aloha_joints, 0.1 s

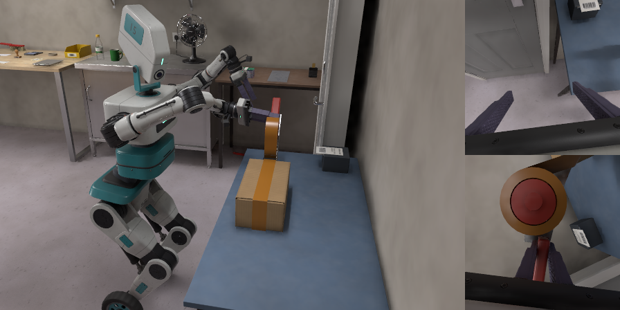R joints 116 -11 -111 90 -145 92 -123, 594 102 233, 99 -6 -10, -4 55 -83, 22. L joints 93 80 -52 116 -90 105 39, 425 401 208, 46 4 -89, 9 -100 0, 128. Torso joints 237. Base. Camera 802 -1438 773, -23 88 -42, 97 25 1
[1.619, 1.393, -0.904, 2.032, -1.563, 1.839, 0.689, 1.00, 2.033, -0.200, -1.931, 1.567, -2.528, 1.597, -2.148, 0.17, 0.237, 0.000, 0.000, 0.000]

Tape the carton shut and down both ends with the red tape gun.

[1.619, 1.391, -0.904, 2.034, -1.565, 1.840, 0.692, 1.00, 2.018, -0.190, -1.962, 1.595, -2.547, 1.608, -2.125, 0.00, 0.237, 0.000, 0.000, 0.000]
